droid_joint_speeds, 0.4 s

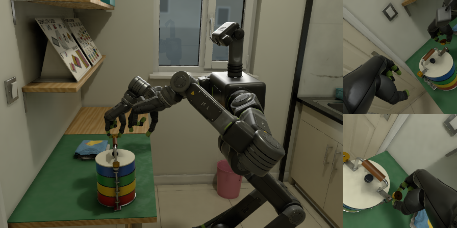R joints 79 2 -64 86 39 -94 54, 528 96 238, 2 -2 -100, 96 26 2, 11, tips 15 29 124, 15 64 126, 7 45 63, -11 43 56, -22 42 51. L joints 62 78 -28 127 76 -78 34, 427 313 340, 20 -4 -98, -96 20 -21, 26, tips 15 -18 124, 15 -75 125, 6 -44 74, -10 -40 66, -21 -39 60. Torso joints 270. Base. Camera 432 1233 700, -11 -94 -31, -99 11 3

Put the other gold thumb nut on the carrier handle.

[-0.01, 0.00, -0.01, -0.01, -0.01, 0.01, 0.00, 1.00, 0.000, 0.000, 0.000, 0.000, 0.000, 0.000, 0.000, 0.000, 0.000, 0.000, 0.000, 0.000, 0.000, 0.000, 0.000, 0.00, 0.00, 0.00, 0.00, 0.00, 0.00, 0.00, 0.73, 0.000, 0.000, 0.000, 0.000, 0.000, 0.000, 0.000, 0.000, 0.000, 0.000, 0.000, 0.000, 0.000, 0.000, 0.000, 0.000, 0.000, 0.000, 0.000]
